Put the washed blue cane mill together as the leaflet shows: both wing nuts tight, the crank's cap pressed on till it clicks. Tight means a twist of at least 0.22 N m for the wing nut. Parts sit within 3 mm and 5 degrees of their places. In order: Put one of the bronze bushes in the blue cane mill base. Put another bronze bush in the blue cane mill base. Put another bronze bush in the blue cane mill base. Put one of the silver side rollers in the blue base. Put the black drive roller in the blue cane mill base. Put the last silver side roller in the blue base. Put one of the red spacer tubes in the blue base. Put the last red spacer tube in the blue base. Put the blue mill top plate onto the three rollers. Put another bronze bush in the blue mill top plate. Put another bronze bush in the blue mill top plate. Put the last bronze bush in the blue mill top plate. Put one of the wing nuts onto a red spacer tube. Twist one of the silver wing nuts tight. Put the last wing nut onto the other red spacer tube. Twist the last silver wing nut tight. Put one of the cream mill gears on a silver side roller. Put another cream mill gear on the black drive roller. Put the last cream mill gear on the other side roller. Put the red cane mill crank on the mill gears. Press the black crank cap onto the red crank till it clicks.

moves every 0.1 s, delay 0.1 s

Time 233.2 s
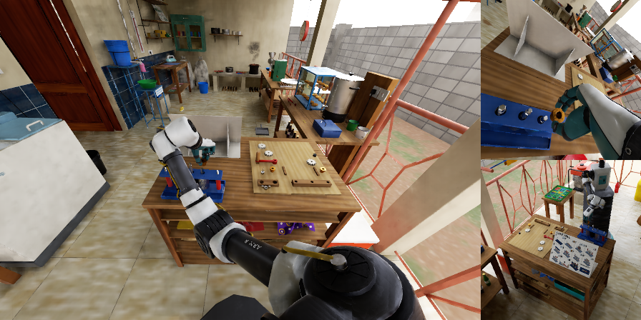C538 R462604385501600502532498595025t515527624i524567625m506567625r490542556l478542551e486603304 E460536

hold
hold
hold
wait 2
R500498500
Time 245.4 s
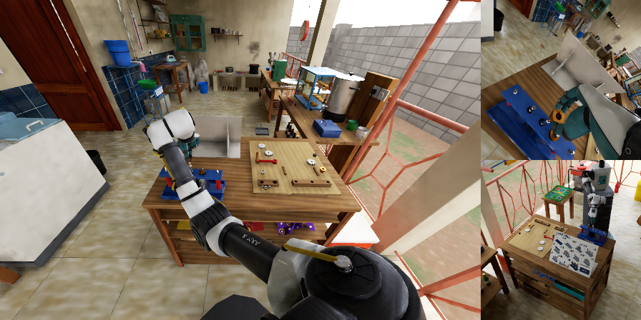C538 R448599386500600500480500598025t515525624i524564625m506565626r490543556l478542551e484598307 E460536

R499507496501500496500
R500507498
R501512499
R501517499
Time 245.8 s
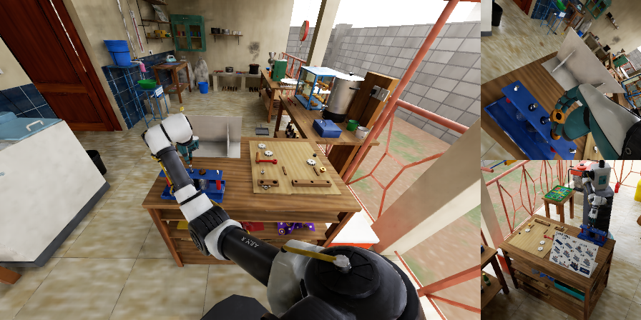C538 R448603386504600501480500598025t515525624i524564625m506565626r490543556l478542551e483600305 E460536

R500522499t500514496m500491496
R500522498
R500517498
R500511498
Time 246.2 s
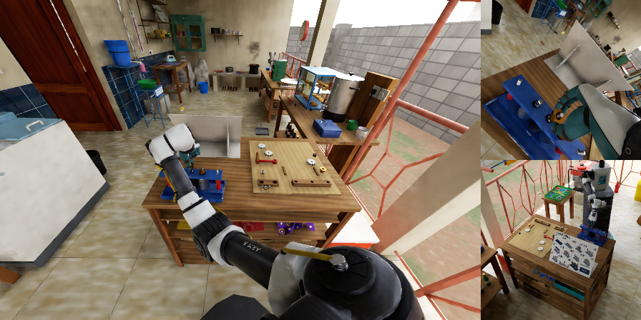C538 R448612385504600501480500598025t515525624i524564625m506564625r490543556l478542551e485604303 E460536

R499507499
R499505500
R499503500
R499503499
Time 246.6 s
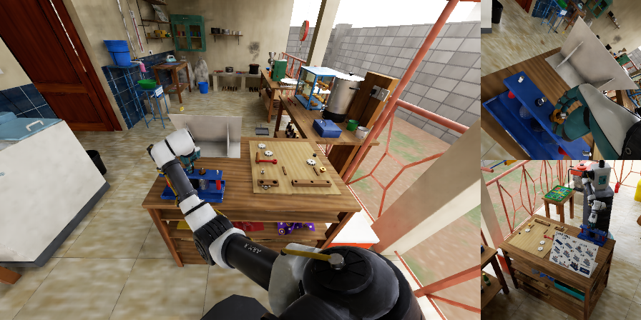C538 R448615386504600501480500598025t514525624i523564625m506564625r490543556l478542551e486606302 E460536

R499506498
R500509498
hold
R500502498
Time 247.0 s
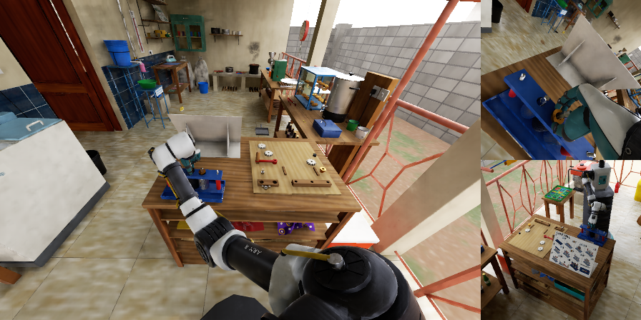C538 R448619386504600501480500598025t514525624i523564625m506564625r490543556l478542551e487607301 E460536

hold
hold
hold
Rt501508499i500497500m500496499
Rt501500500i500499500m500499500
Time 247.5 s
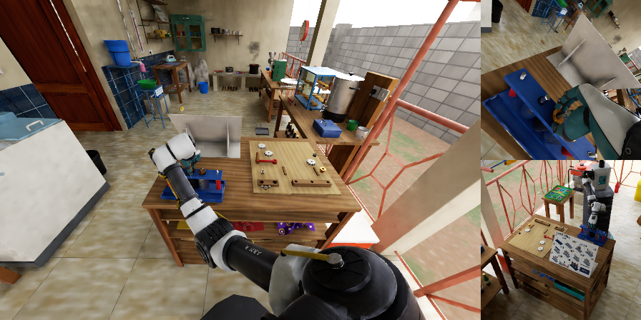C538 R448619386504600501480500598025t514525624i524564625m506565625r490543556l478542551e487607300 E460536

Rt500498500i500502500m500502500
Rt500496500i500504500m500504500
Rt500494500i500508500m500508500r500499502l500499501
R500498499t501496500i500508500m500508500r500497503l500500503
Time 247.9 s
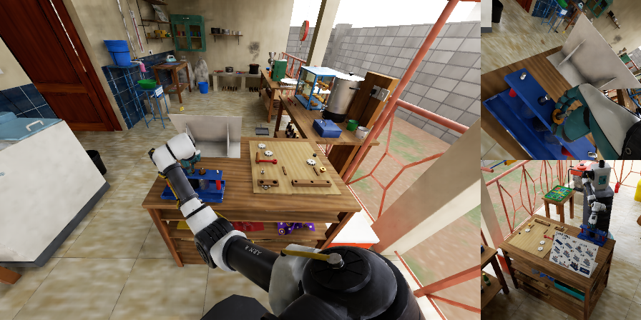C538 R448619386504600501479500598031t514522624i524567626m506568626r490543556l478542551e487607300 E460536

Rt501499500i500505500m500504500r500498506l500499504
Rr500499504l501497504
R500493499r500500503l501498505
R500484499r500500502
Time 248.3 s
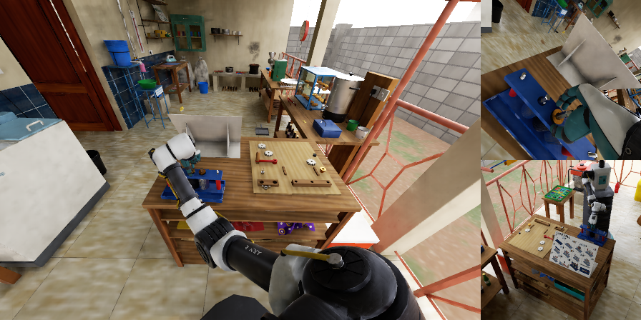C538 R448619386504600501480500598039t515520624i524573626m506574626r490540561l478539556e487607301 E460536

R500476499r500500502
R500473498r500500502l500500502
R500473498r500500502
R500475498r500500502
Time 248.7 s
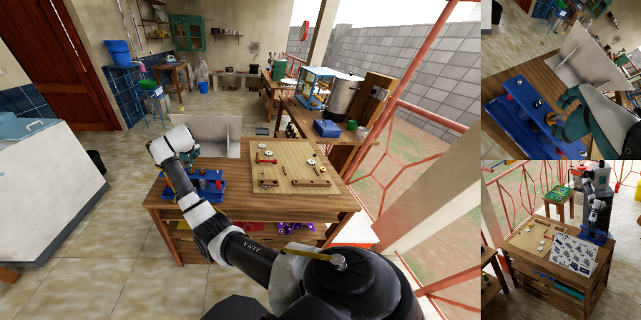C538 R448611386504600501480500598039t515520624i524573626m506574626r490540564l479539559e486604302 E460536

R505480500500501500500r500500502
R514488502500503500500
R527496504500506500500t500497500i500503500m500503500
R540502506500508500500
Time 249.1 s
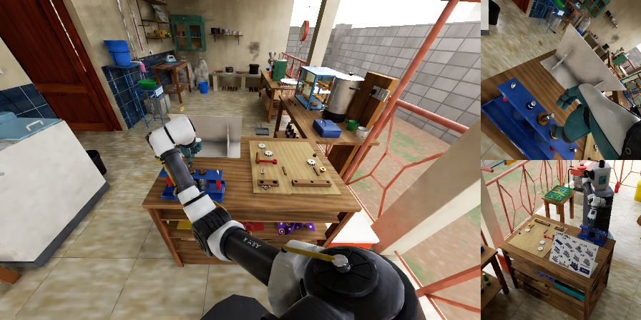C538 R451605387504600501482500598039t515520624i524574626m506574626r490540566l478539560e485601305 E460536

R549506508500510500500t500498500
R554509510500510501500
R555510510500511501500
R555510510500511500500
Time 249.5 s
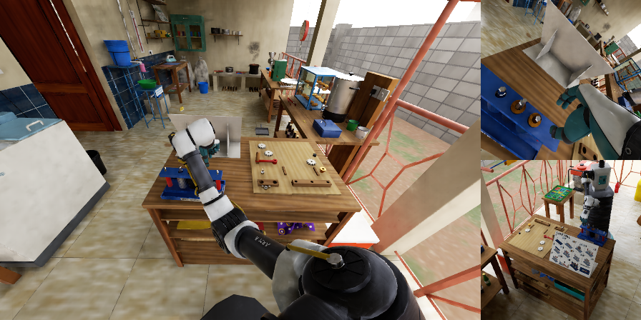C538 R470608390503600501495499600044t515518624i524576626m506577626r490540566l478539560e497607309 E460536

R555510509500511500500
R554510509500511500500
R554510509500511500500
R555511510500511500500
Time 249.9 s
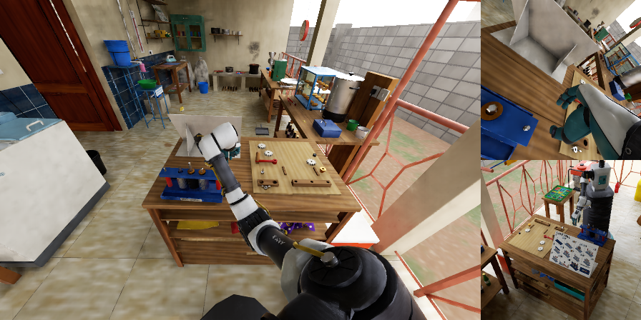C538 R492613394503600500510500599044t515518624i524576626m506577626r490540566l478539560e515612313 E460536

R555511510500511500500
R555511509500511500500
R554511509500512500500
R554511510500512500500
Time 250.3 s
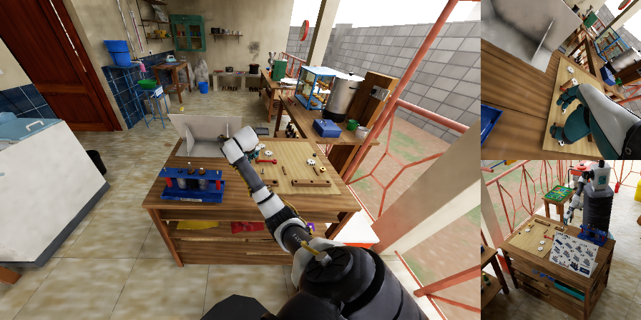C538 R514618398503600499525500597044t515518624i524576626m506577626r490540566l478539560e537612315 E460536

R554511510500512500500
R555511510501512500500
R553510509501512500500
R552510508500512500500
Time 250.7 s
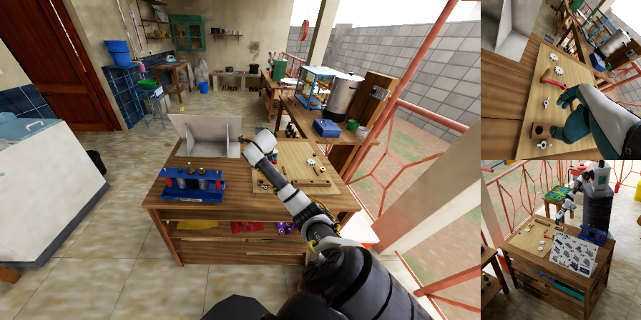C538 R535623403502600499541500591044t515518624i524576626m506577626r490540566l478539560e558606314 E460536

R546508507500511500500
R537506506501510500500
R523503504501507500500
R511501501
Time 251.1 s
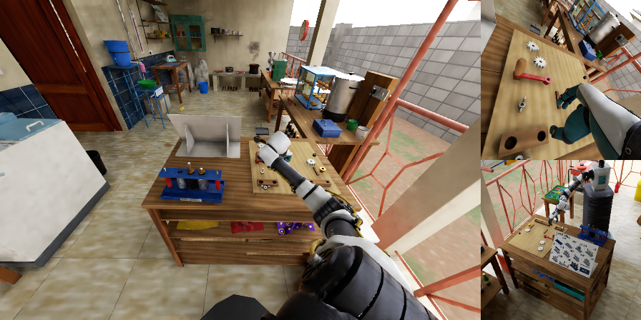C538 R552627406502600499554500584044t515518624i524576626m506577626r490540566l478539560e571599313 E460536

hold
hold
hold
B502496497
B507485488
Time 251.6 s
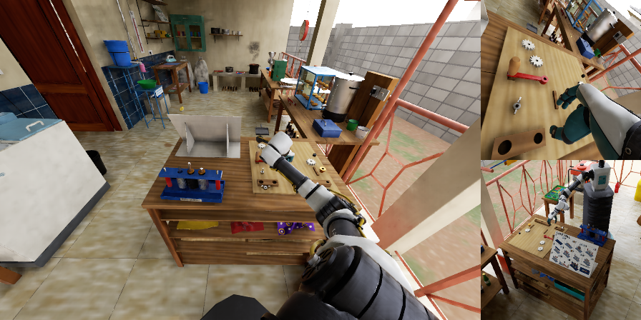C538 R554627406502600499555500583044t515518624i524576626m506577626r490540566l478539560e573597313 E460536

B513472478
B516466472
B515468474
B510480484
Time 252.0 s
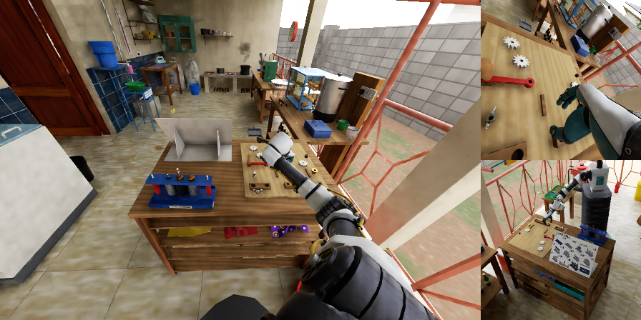C538 R555628407502600499555500583044t515518624i524576626m506577626r490540566l478539560e573597314 E460536

hold
hold
hold
hold
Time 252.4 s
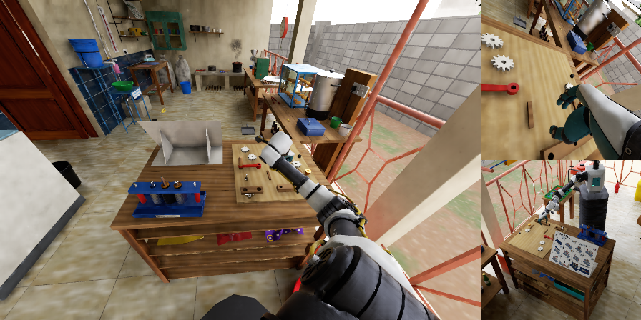C538 R553627405502600499555499583044t515518624i524576626m506577626r490540566l478539560e573597312 E460536

hold
hold
hold
hold
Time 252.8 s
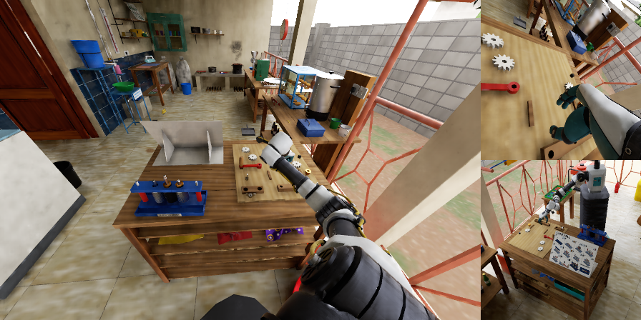C538 R554628406502600499555500583044t515518624i524576626m506577626r490540566l478539560e573597313 E460536

hold
hold
hold
R514501503500502500500
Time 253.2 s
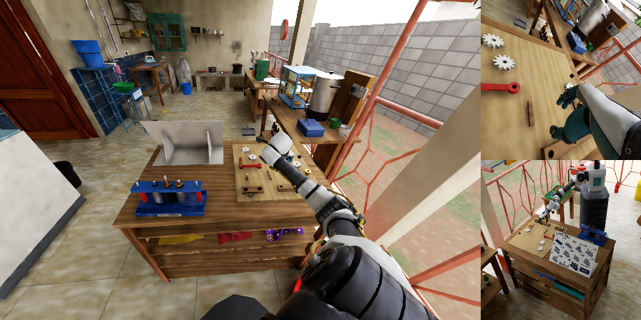C538 R554627406502600499555500583044t515518624i524576626m506577626r490540566l478539560e573597313 E460536

R529504506500504501500
R544508509501507501500
R552510511501508501500
R557510512501509500500
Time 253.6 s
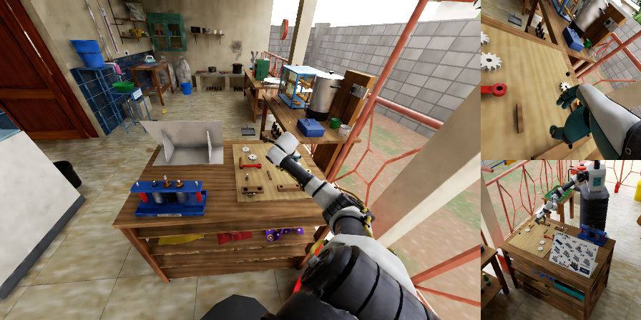C538 R564630409501600499559500581044t515518624i524576626m506577626r490540566l478539560e578593313 E460536

R558510512501510500500
R557509512501511500500
R555510511501512500500
R544508509501510500500
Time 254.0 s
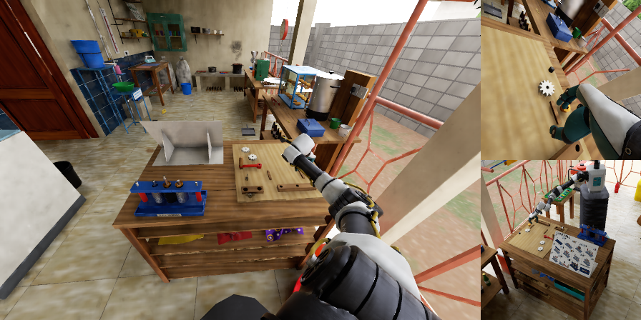C538 R586634414500600500570500572044t515518624i524576626m506577626r490540566l478539560e579589314 E460536

R532506505501507500500
R516502502
R506500499
hold
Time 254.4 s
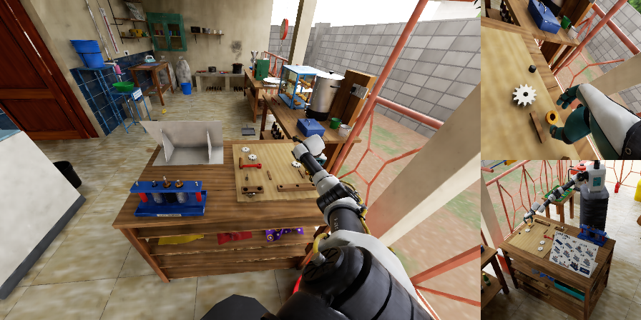C538 R601638417499600500577500564044t515518624i524576626m506577626r490540566l478539560e572589319 E460536

R499498497
hold
R499501498500501500500
R498506498
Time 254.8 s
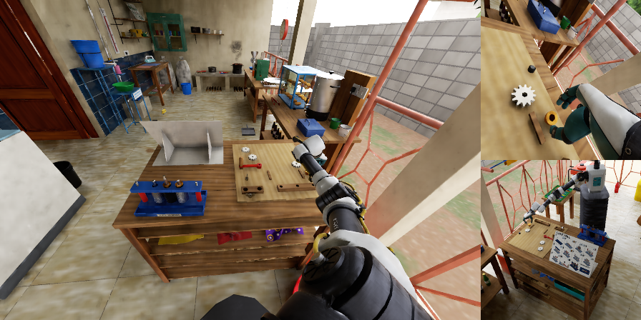C538 R601638417500600501577500564044t515518624i524576626m506577626r490540566l478539560e572589319 E460536

R497512498
R498515498
R499513497
hold
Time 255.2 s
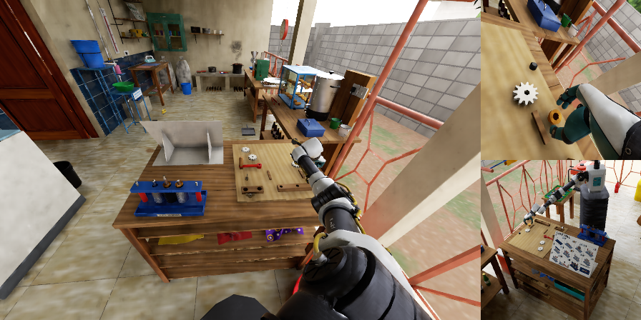C538 R601643418500600500577500564044t515518624i524576626m506577626r490540566l478539560e569591320 E460536

hold
hold
Rt500506500i500494500m500494500
hold
Ri500494500m500494500
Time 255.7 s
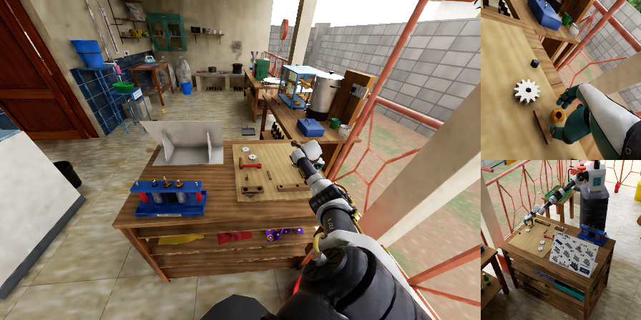C538 R600645417500600500577500564043t515518624i524575626m506576626r490540566l478539560e568592320 E460536

Rt500504500i500494500m500494500
Rt500504500i500494500m500494500
Ri500494500m500494500
Rt500499500m500499500
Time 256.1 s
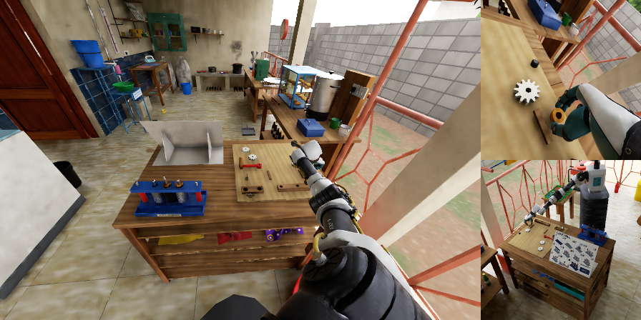C538 R601645417500600500577500564029t515524624i524567626m506568626r490540566l478539560e568592320 E460536

R499498498t500505499i499497499m500497499r500500499
Rt501512497i499495498m500495497r500500497l501500497
Rt502517496i499494498m500494497
Rt502515496r500500497
